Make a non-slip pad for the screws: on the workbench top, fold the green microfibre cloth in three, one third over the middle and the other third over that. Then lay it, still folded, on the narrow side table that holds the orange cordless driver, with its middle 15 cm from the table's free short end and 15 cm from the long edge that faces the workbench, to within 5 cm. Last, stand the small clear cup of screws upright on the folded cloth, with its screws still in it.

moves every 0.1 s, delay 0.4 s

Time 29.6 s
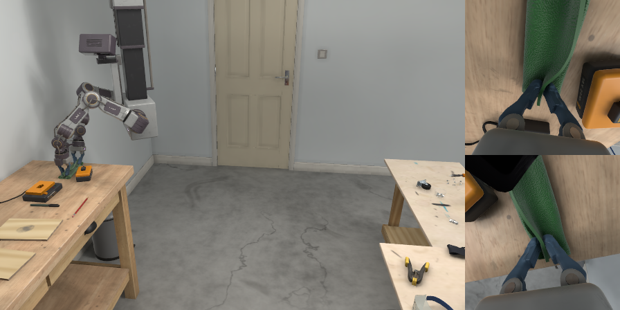C523 R280721741495594465401500515003e281633808 L277721708500600500599500485002e317627735

hold
hold
hold
R500500500500500500509 L500500500500500500510
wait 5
R501499500500500500520 L501499500500500500520
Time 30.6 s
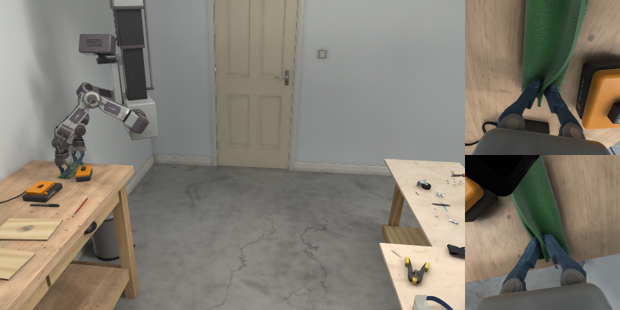C523 R280721741495594465401500515006e281633808 L277721708500600500599500485011e317627735

R504495500 L503495500
R506490499 L505490499
R506481499 L505481499
R504474500500503499513 L504475499500496500519
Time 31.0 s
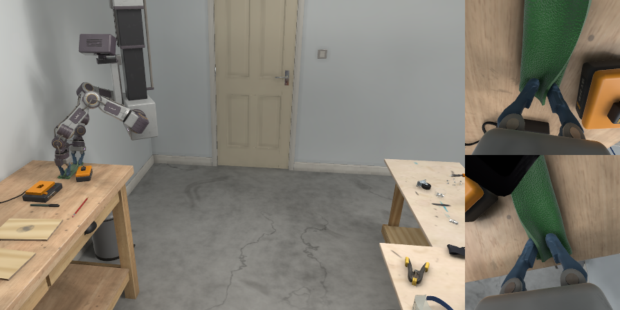C523 R280721741495594465401500515013e281633808 L277721708500600500599500485012e317627735

R500473501501513496500 L501473499501484499500
R497478503502525493500 L499478499502470498500
R496487504503535490500 L498486498503459497500
R496494504504541488500 L498494497503453496500
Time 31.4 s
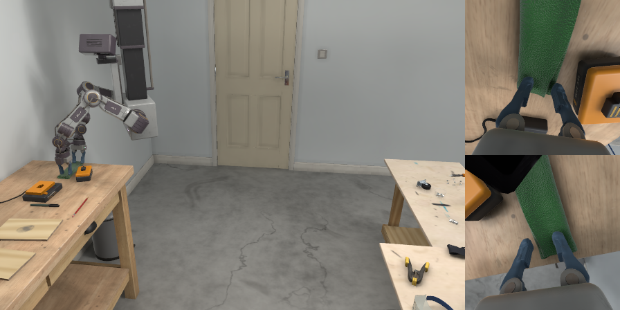C523 R282717741495594465401500515033e282630809 L278718707500600500599500485034e319623736

R496499505504543488500 L498499497503450496500
R496502505504544487500e495512495 L498501497503449496500
R496503505504544488500 L498502497504448496500
R496503505504544487500 L498502498504448496500
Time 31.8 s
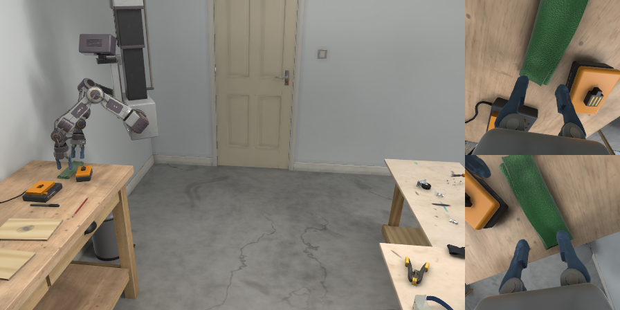C523 R281711742493595469409507541045e283628810 L278711707501600502599498517044e322620732

R496503506504544488500 L497502498504448496500
R497502506504544487500 L497501498503449496500
R497502506504543488500 L497501498503450496500
R497502504504539489500 L498501498503455497500
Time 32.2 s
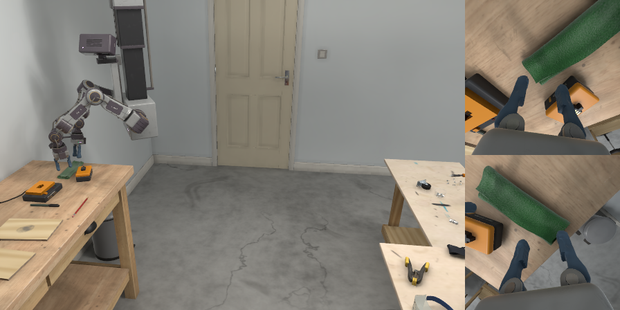C523 R280711743493597477440515579045e282632809 L277711706503600507574493567044e323621725

R498501503503527493500 L499501498502469498500
hold
hold
hold
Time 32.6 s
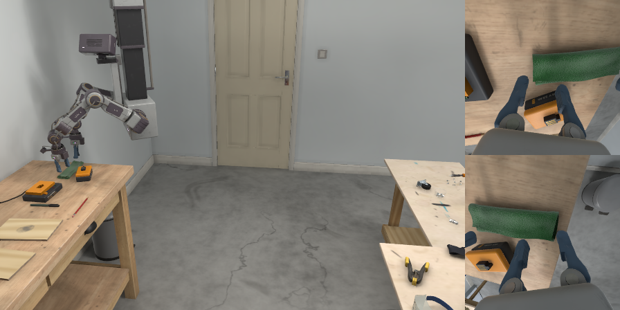C523 R279712745497599484487516598045e280635808 L277712705502599512525488596044e325622719

hold
R499511501 L499510500
R498520502 L498520500
R498527502 L498527500
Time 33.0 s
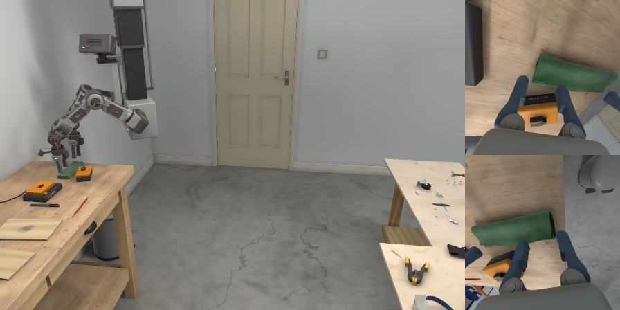C523 R278712746499599486505514599045e280636807 L276712705501599514505486599044e326622718

R499527502 L498527500
R499523501 L499523500
R500519500 L500519501
R500513500 L500513501
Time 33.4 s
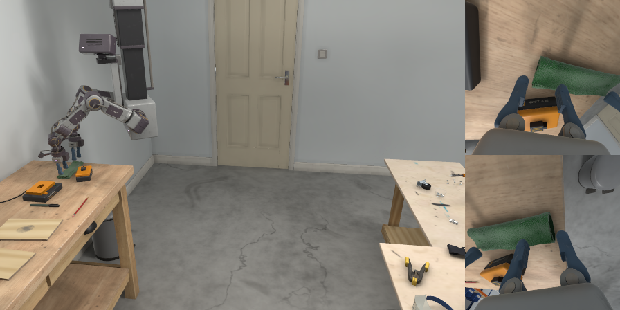C523 R278717746499599486505514599045e279639807 L276717705501599514505486599044e324625717

R500508500500500500492 L500508500500500500493
R500504499 L500504501
R500503498500500500485 L500504502500500500485
R500503497 L500504504
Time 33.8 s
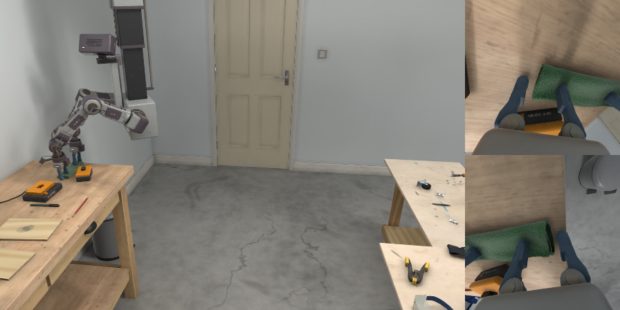C523 R278723746499599486505514599045e279642806 L276723705501599514505486599044e322629716

R500503498500500500490 L501504504500500500485
R500504499501500500490 L501503504
R500504498501500500490 L501504502499499500490
R500504498501500500490 L501504503
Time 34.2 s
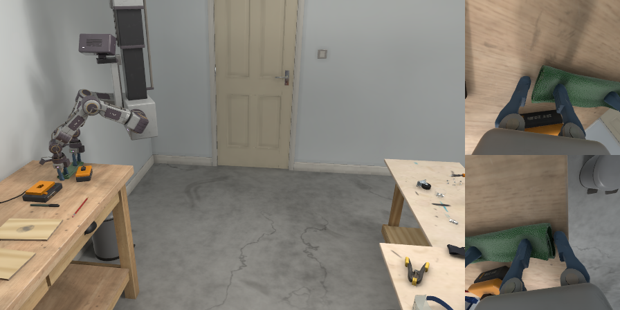C523 R278724745499599486505514599031e279643805 L275724706501599514506486599031e321629716

R501504500501501500491 L501504503499499500490
R501504499 L501504503
R501504500502500499494 L501504502499500500494
R500504499501500499494 L501504503499500500494
